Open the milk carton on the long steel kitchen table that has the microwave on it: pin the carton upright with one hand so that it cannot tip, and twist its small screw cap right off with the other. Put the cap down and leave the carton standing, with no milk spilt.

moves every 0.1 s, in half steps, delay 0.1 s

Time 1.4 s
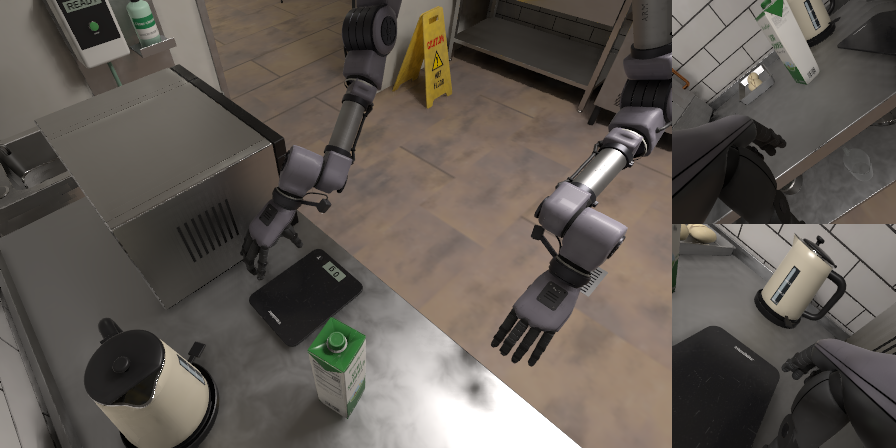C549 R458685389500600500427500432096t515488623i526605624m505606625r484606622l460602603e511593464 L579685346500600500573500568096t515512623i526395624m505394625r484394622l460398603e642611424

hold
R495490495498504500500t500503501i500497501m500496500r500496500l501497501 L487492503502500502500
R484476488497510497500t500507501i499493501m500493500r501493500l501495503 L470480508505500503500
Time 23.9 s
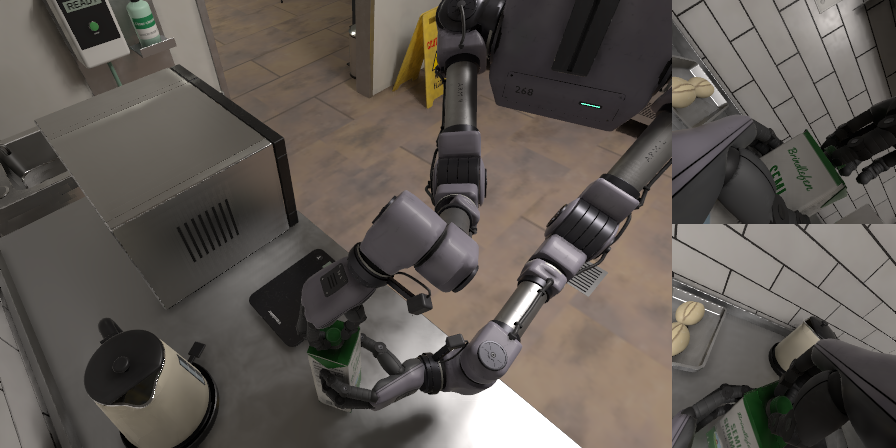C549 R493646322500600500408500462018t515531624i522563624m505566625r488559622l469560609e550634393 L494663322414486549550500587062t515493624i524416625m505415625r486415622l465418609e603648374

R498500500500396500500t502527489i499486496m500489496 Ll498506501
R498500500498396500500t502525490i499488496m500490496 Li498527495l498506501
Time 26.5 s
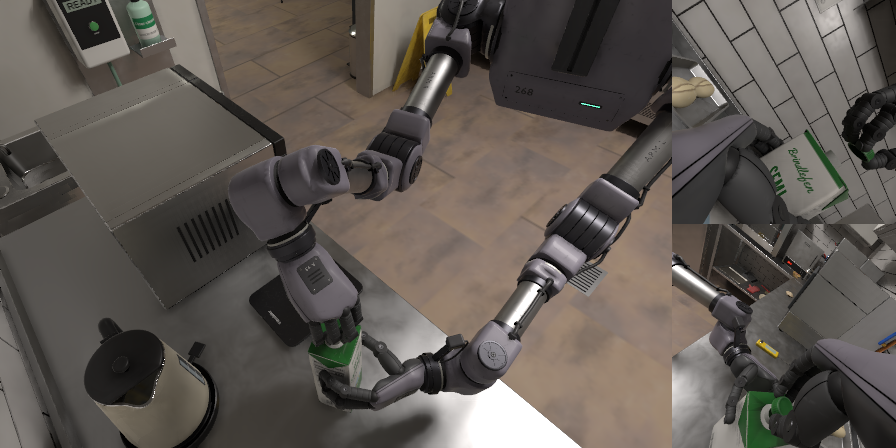C549 R494638327500600500560500420018t514531624i522562625m505566626r488558622l469560609e520628399 L494663322414486549550500587074t515499624i524410625m505409625r485409622l463411609e603648374

R509492533500538500500 Lt500508500i501490500m500489500r499490500l498491497
R511498535502538500500t502518494i499491497 Lt500508500i501490500m500489500r499491500l498493497
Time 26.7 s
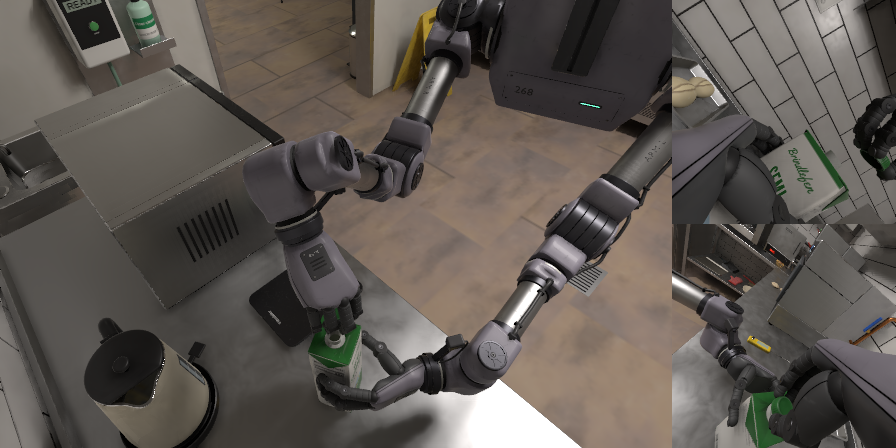C549 R495637329500600500551500414018t514531624i522562625m505566626r488558622l469560609e521631400 L494663322414486549550500587084t515504624i525405625m505404626r485404622l462407608e603648374

R511502535502538498500t502516495i500492498 Lt500507499i501492499m500491500r499493500
R511504535500538498500t502515496i500493498m500490496 Lr499494500l499494497
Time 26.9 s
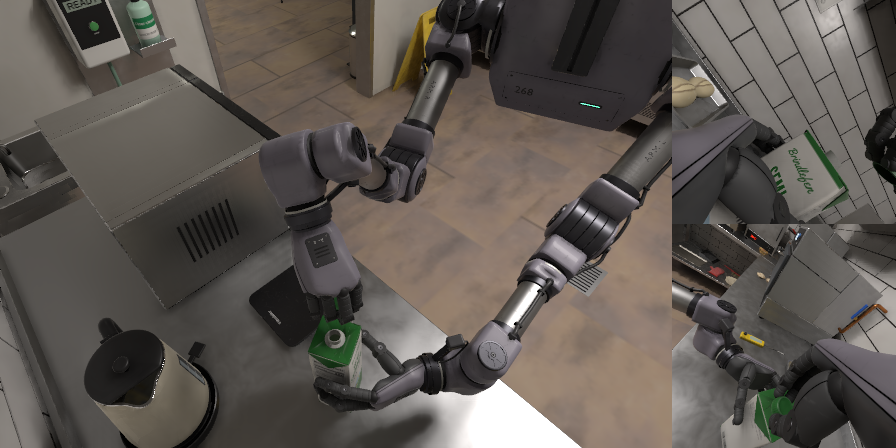C549 R496637333500600500539500408018t514531624i522562625m505566626r488558622l469560609e523636402 L494663322414486549550500587096t515509624i526397625m505397626r484398622l461403606e603648374

R510508537500538500500t502514496
R512514538502540500500t502513496i500494498 L504500499
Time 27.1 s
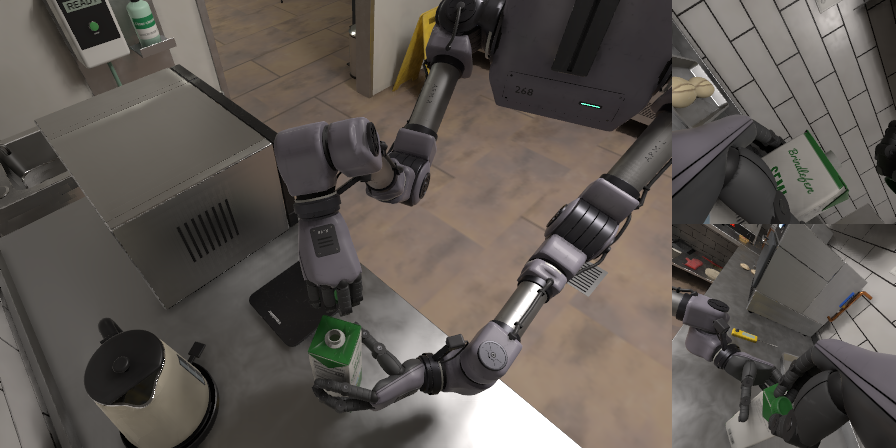C549 R497637337500600500525500403019t514530624i522562625m505566626r488558622l469560609e526641404 L494663322414486549550500587096t515512623i526397625m505394626r484395622l461399604e603648374

R513518536502538500500m500491497 L515500495
R511524533502538500500i500495498 L526500492
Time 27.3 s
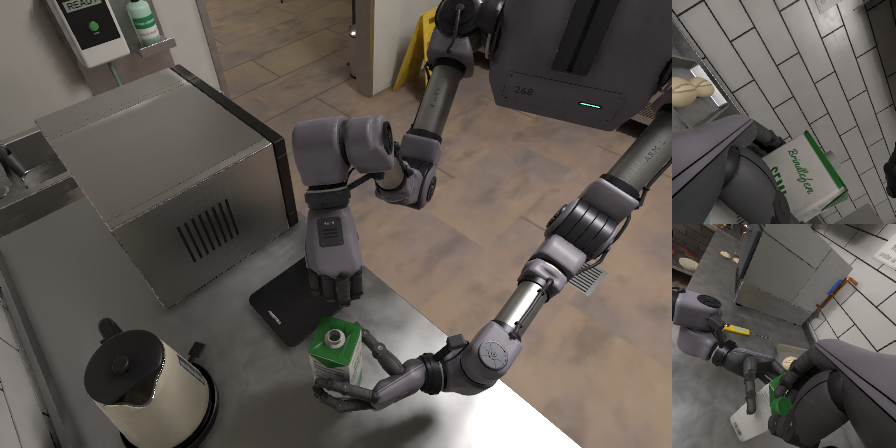C549 R499639342500600500508500400019t515530624i522562625m505565626r488558622l469560609e532648407 L495663321414486549550500587096t515512623i526398625m505394626r484394622l460398603e604649374

R511530533502540500500t501514496i500494498 L537500490
R511544535502534500500t501516495 L543498489
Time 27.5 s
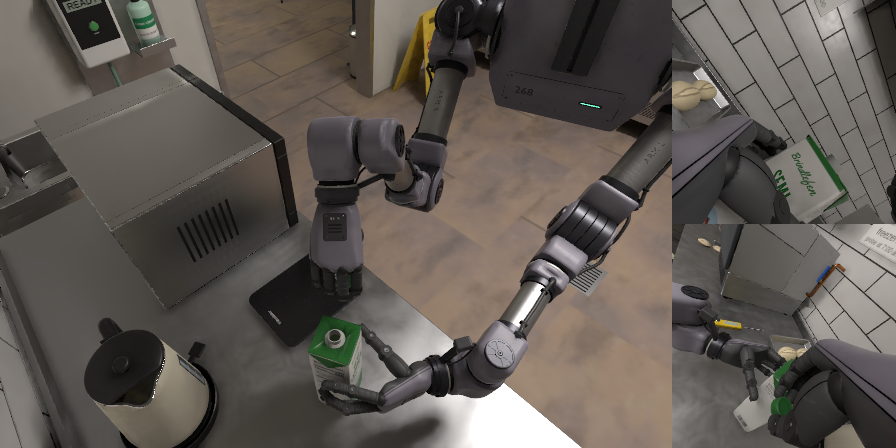C549 R500642345500600500493500400019t515530624i522562625m505565626r488558622l469560609e537652409 L499663320414487549550500587096t515512623i526398625m505394626r484394622l460398603e606652376

R512562539500522500500t502518495i500493498m500490496 L546498488
R512582539500512500500i500492498 L545496490
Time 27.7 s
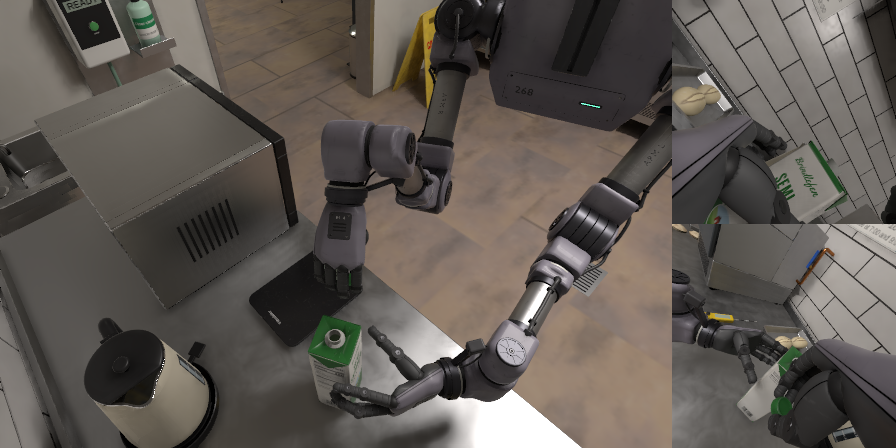C549 R501648349500600500484500401019t514530624i522562625m505565626r488558622l469560609e542657413 L504663319414487549550500587096t515512623i526398625m505394626r484394622l460398603e609655378

R511596535t501512497i500495499m500492497 L545494492
R508608526502500500500t501511497 L545490492
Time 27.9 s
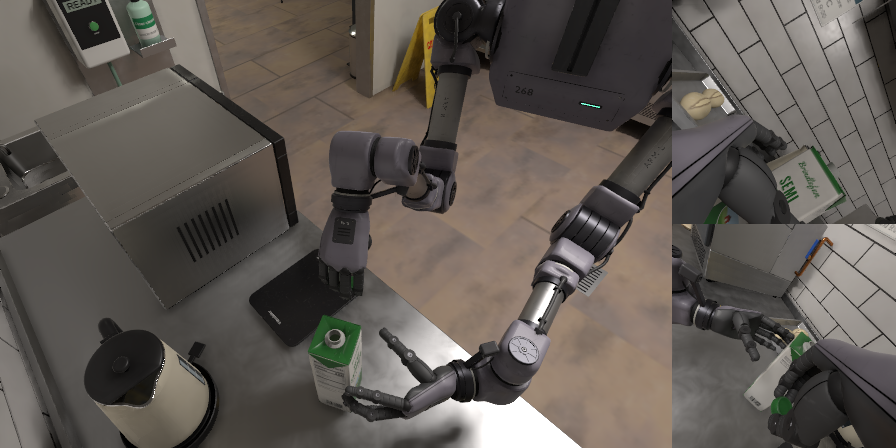C549 R502655352501600500482500402019t515530624i522562625m505565626r488558622l469560609e544660416 L507662318414487549550500587096t515512623i526398625m505394626r484394622l460398603e610656379

R506614518t501510497i500496499 L547490492
R504612511t501509498 L544490494
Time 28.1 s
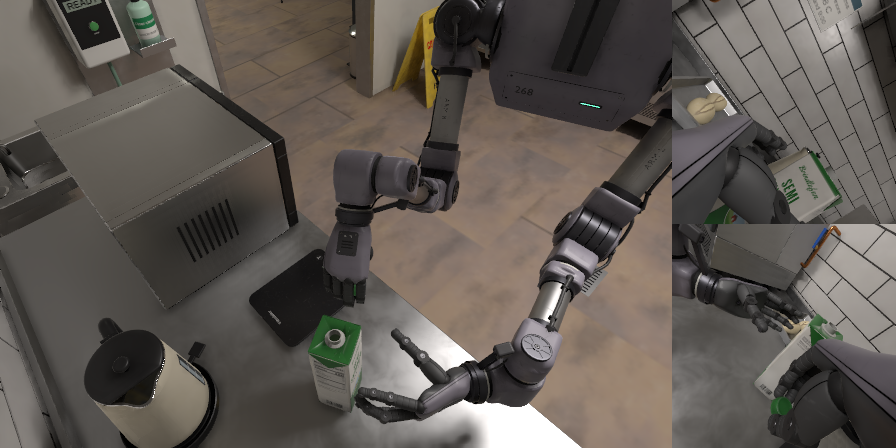C549 R503670355501600501482501402019t515530624i522563625m505565626r488558622l469560609e549667426 L513661317414487549550500587096t515512623i526398625m505394626r484394622l460398603e614660381

R502612509i500497499 L544486495
R503606507t501511497i500496499 L544484495
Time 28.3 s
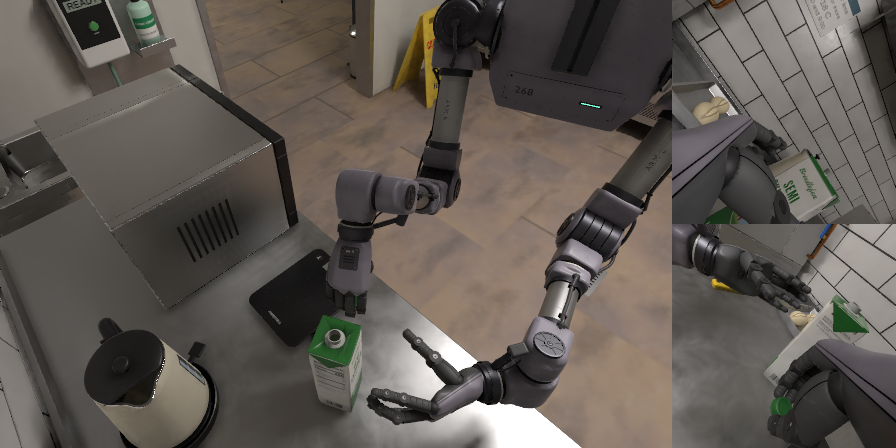C549 R503678356500600501482501402020t515529624i522563625m505565626r488558622l469560609e550669429 L517660316414487549550500587096t515512623i526398625m505394626r484394622l460398603e615662382

R502592502t501513496 L544484497
R500572500 L539482498
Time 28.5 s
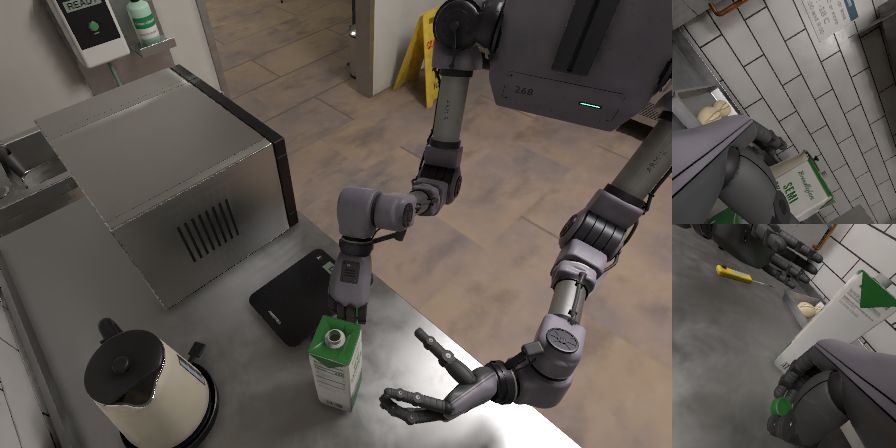C549 R503689357501600501482501402019t515529624i522562625m505565626r488558622l469560609e552672435 L522658316414487549550500587096t515512623i526398625m505394626r484394622l460398603e618664383

R500556500i500495498 L533482499
R500544500t500511497 L526484502
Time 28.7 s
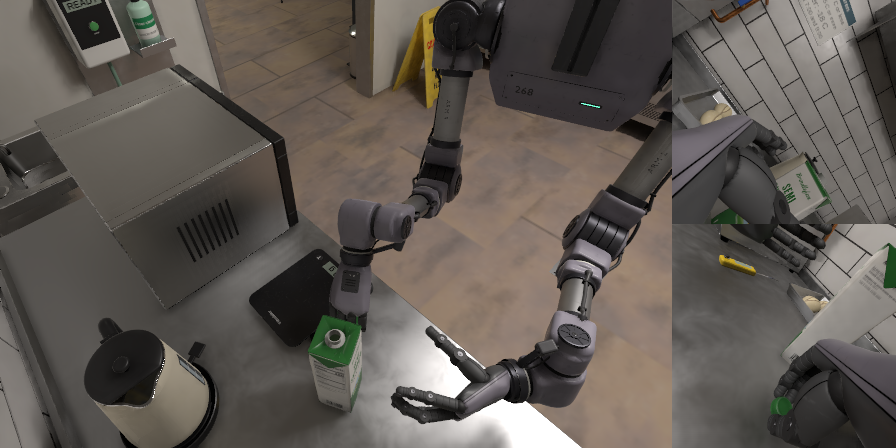C549 R503696356501600501483501402019t515530624i522563625m505565626r488558622l469560609e553673438 L526656316414487549549500587096t515512623i526398625m505394626r484394622l460398603e621665384

R500530500i500496499 L520488504
R500518500t500512497 L512492503
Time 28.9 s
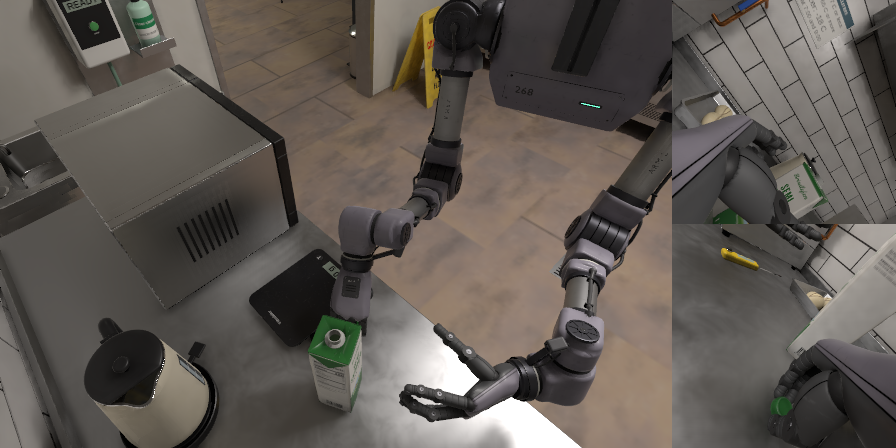C549 R503701357500600501483501402019t514530624i522562625m505565626r488558622l469560609e554674440 L529655316414487549550500587096t515512623i526398625m505394626r484394622l460398603e623667385

Rt501513497i500495499m500492497
Rt501514496
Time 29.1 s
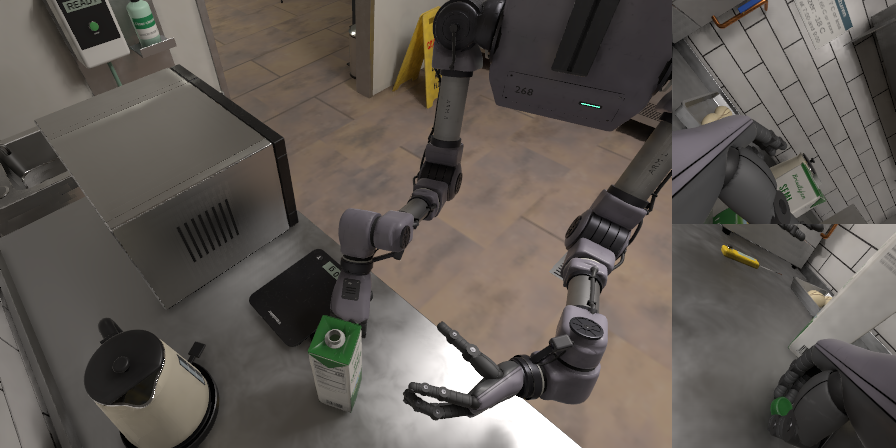C549 R503702356500600500482500402019t514529624i522562625m505565625r488558622l469560609e554674440 L529654317414487549550500587096t515512623i526398625m505394626r484394622l460398603e623667386

Rt501516495i500494498m500492497
Rt501517495
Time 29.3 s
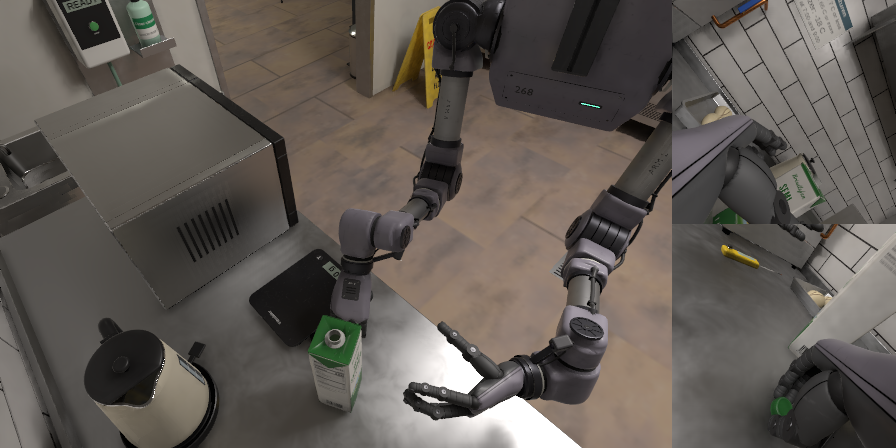C549 R503702356500600500482500402019t514529624i522562625m505565625r488558622l469560609e554674440 L529654317414486549550500587096t515512623i526398625m505394626r484394622l460398603e623667386

Rt501509498i500497499m500496499
Rt500499500i500501500m500499500
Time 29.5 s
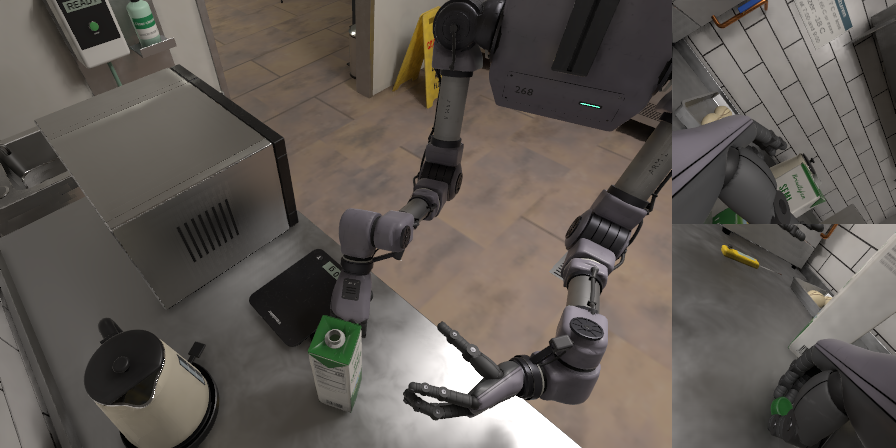C549 R503702356500600500482500402019t514530624i522562625m505565625r488558622l469560609e554674440 L529654317414486549550500587096t515512623i526398625m505394626r484394622l460398603e623667386

R500500500m500501500r500501500l500501500
Rt500499500i500501500
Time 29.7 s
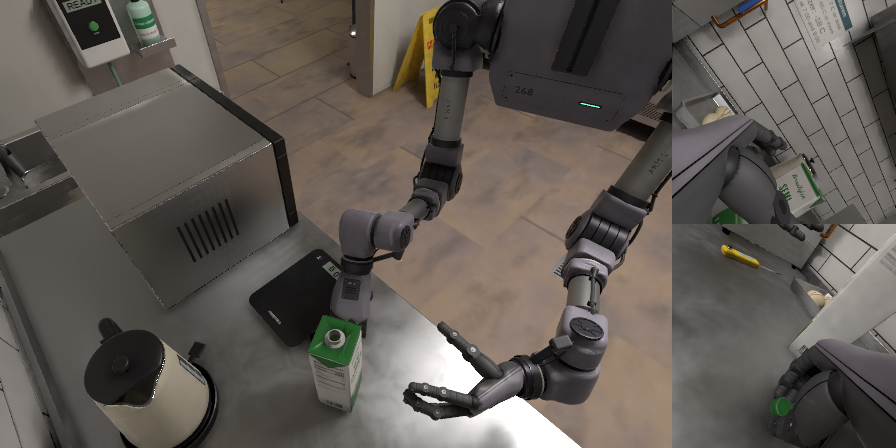C549 R503702356500600500482500402022t514528624i522563625m505565626r488558622l469560609e554674440 L529654317414486549550500587096t515512623i526398625m505394626r484394622l460398603e623667385

R500498500i500501500m500501500r500502500l500502500
Rt500499500i500502500m500502500r500502500l500502500
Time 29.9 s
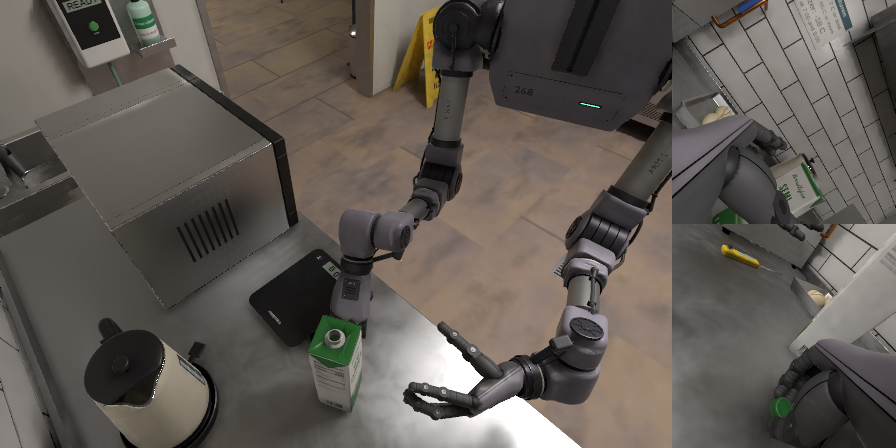C549 R503702356500600501482501402022t514528624i522563625m505566625r488559622l469560609e554674440 L529654317414486549550500587096t515512623i526398625m505394626r484394622l460398603e623667385

R500488500t500495500i501506500m500505500r500505500l499505500
R502472502t500491500i501509501m500509500r499510500l498509500
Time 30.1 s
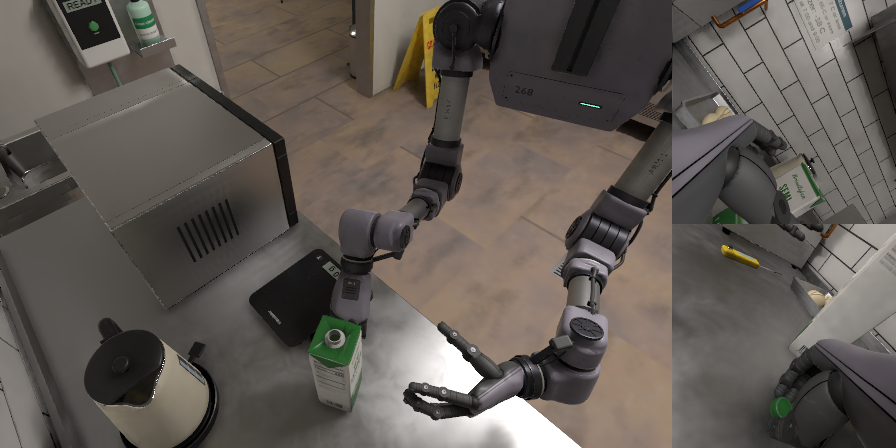C549 R503701357500600501482501402026t514526624i522566625m505568626r488561622l469563609e554674440 L529654317414486549550500587096t515512623i526398625m505394626r484394622l460398603e623667385

R503446505t500490500i501511501m500510500r499511500l498511501
R505420513t501490500i501511500m500510500r499514500l497513500
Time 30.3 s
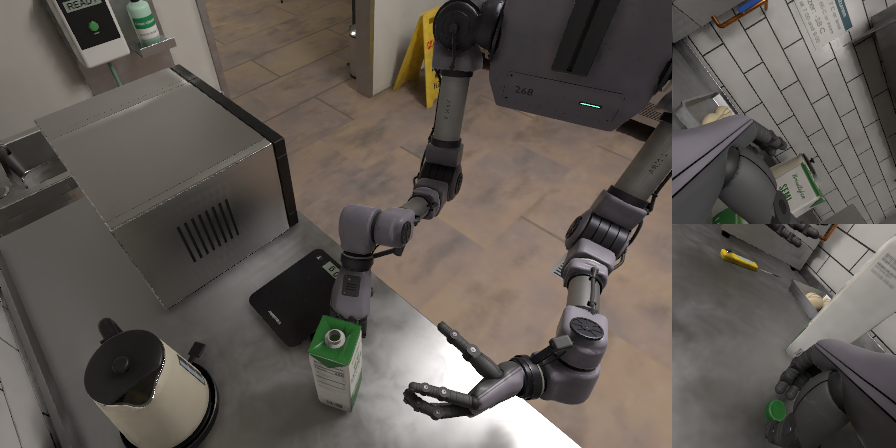C549 R503696357500600500482500402039t514520624i523573626m505575626r487568622l467570610e554674439 L529654317414486549550500587096t515512623i526398625m505394626r484394622l460398603e623667385

R509406523t501492500i501509500m500507500r499512500l497512500
R515402536r499510500
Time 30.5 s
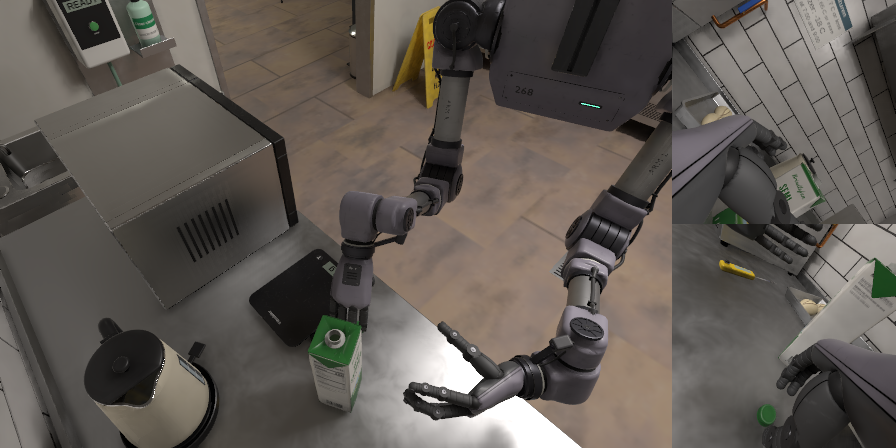C549 R504686359500600500482500402051t515514625i523579625m505580626r487577622l465578610e554673437 L529654317414486549550500587096t515512623i526398625m505394626r484394622l460398603e623667385

R517410543
R519426543
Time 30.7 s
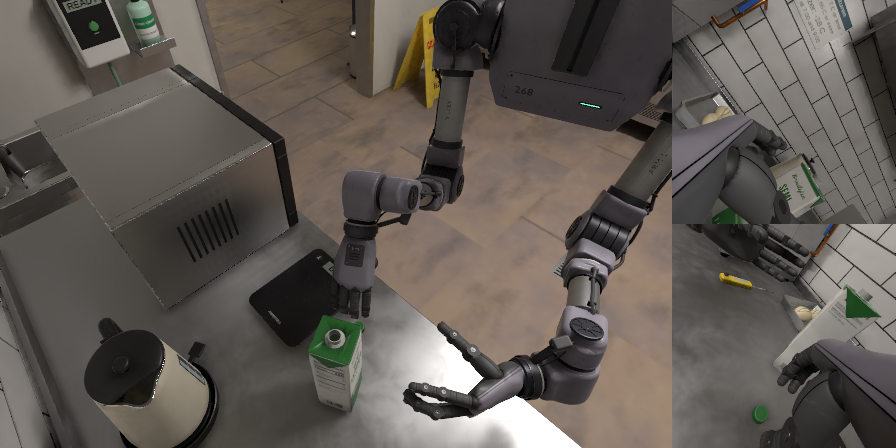C549 R505679362500600500482500402054t515512624i524581626m505582626r486581622l465581610e554673436 L529654317414486549550500587096t515512623i526398625m505394626r484394622l460398603e623667385

R515450532
R507478516
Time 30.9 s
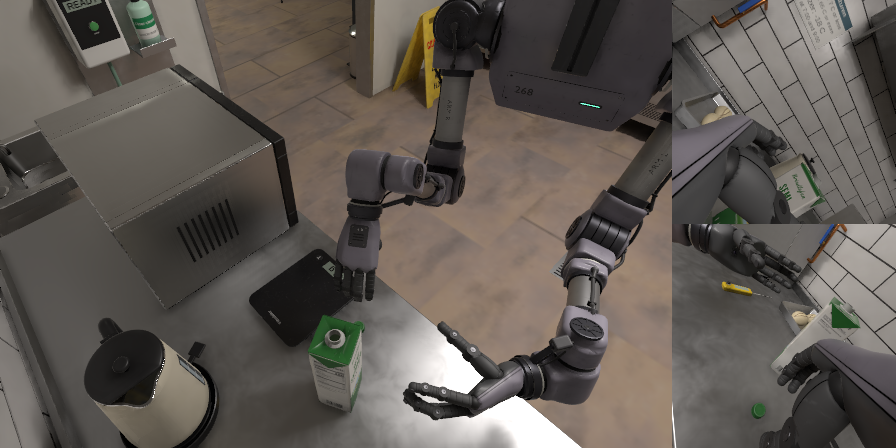C549 R507672367500600500482500402055t515512624i524582626m505582626r486582622l465582610e554672435 L529654317414486549550500587096t515512623i526398625m505394626r484394622l460398603e623667385

R501494504
hold
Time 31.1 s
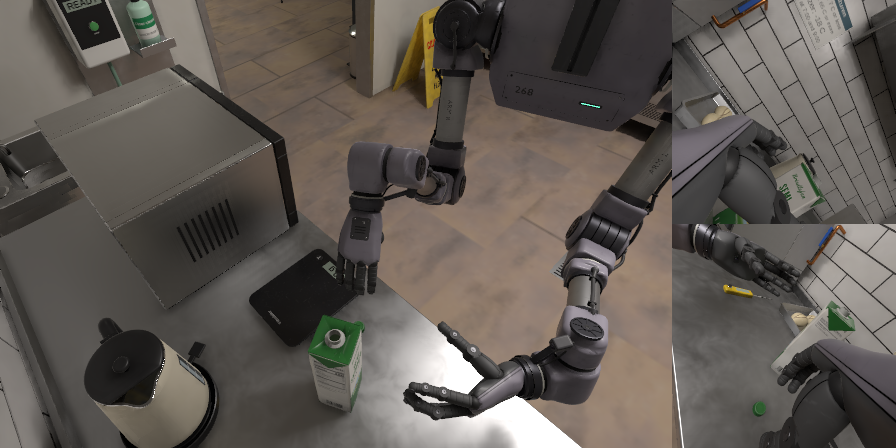C549 R508670368500600500482500402055t515512624i524582626m505582626r486582622l465582610e554672434 L529654317414486549550500587096t515512623i526398625m505394626r484394622l460398603e623667385

hold
hold
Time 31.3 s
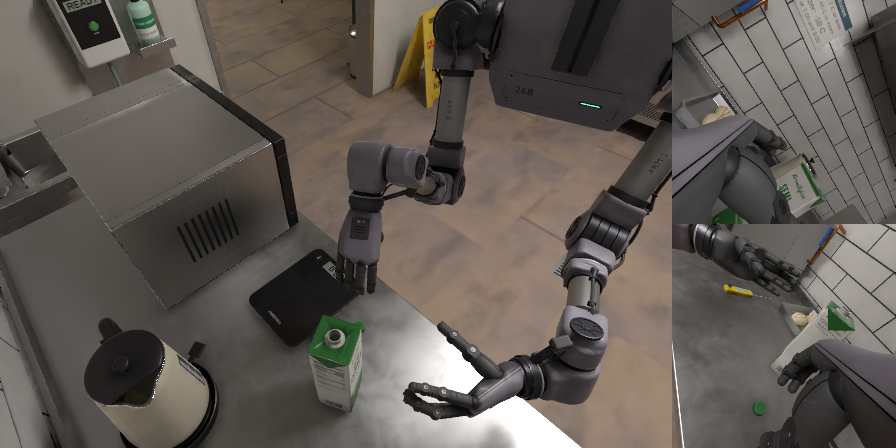C549 R508670368500600500482500402055t515512624i524582626m505582626r486582622l465582610e554672434 L529654317414486549550500587096t515512623i526398625m505394626r484394622l460398603e623667385

hold
hold
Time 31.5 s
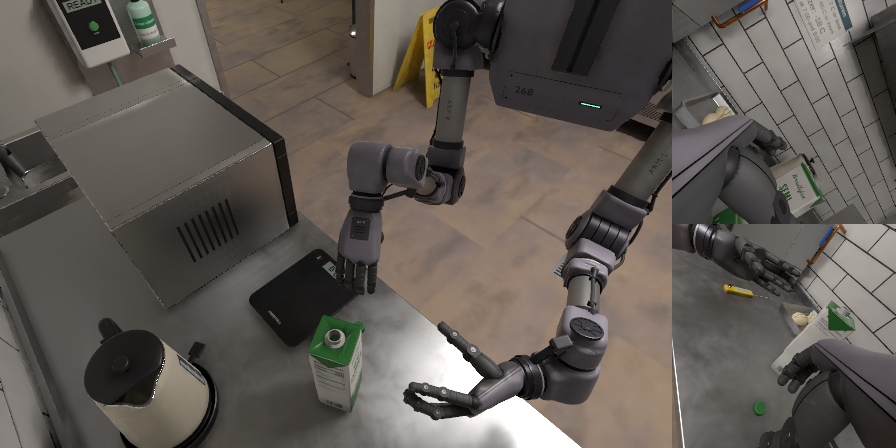C549 R508670368500600501482501402055t515512624i524582626m505582626r486582622l465582610e554672434 L529654317414486549550500587096t515512623i526398625m505394626r484394622l460398603e623667385

hold
hold
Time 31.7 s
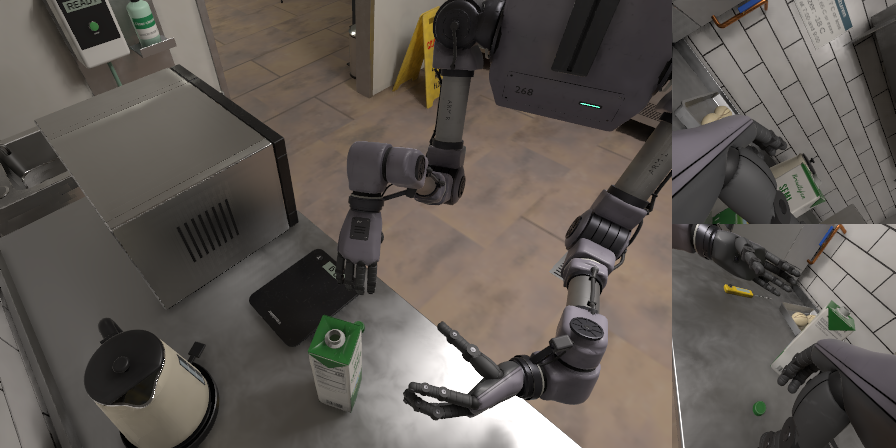C549 R508670368500600501482501402055t515512624i524582626m505582626r486582622l465582610e554672434 L529654317414486549550500587096t515512623i526398625m505394626r484394622l460398603e623667386

hold
hold
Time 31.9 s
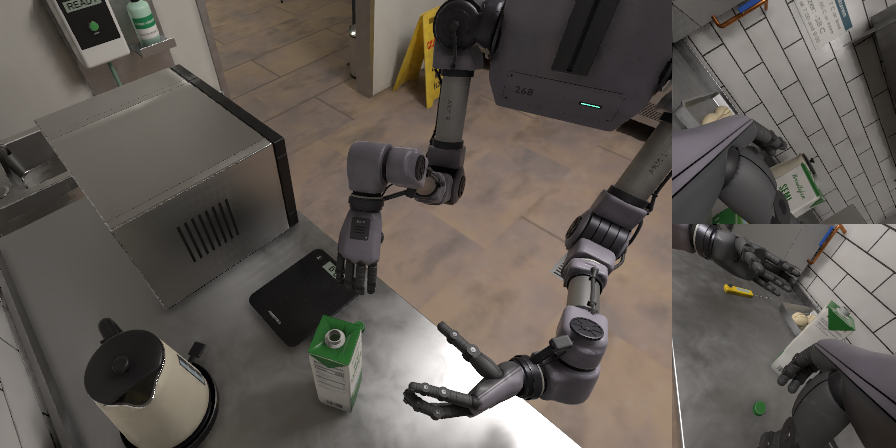C549 R508670368500600501482501402055t515512624i524582626m505582626r486582622l465582610e554672434 L529654317414486549550500587096t515512623i526398625m505394626r484394622l460398603e623667386

done
